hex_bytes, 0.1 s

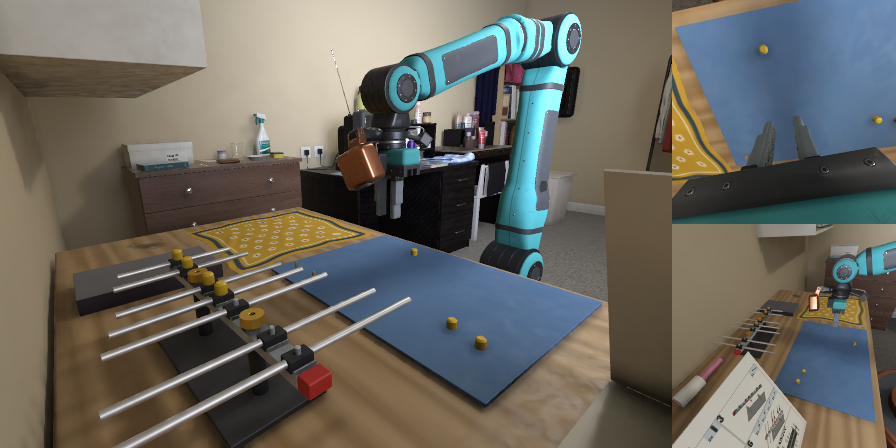R 98 169 683, 0 100 0, 66 0 -75, 26. Base. Camera 303, -1 27 96, 100 3 0

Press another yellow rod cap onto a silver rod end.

8E27E5876800800800C46800800800
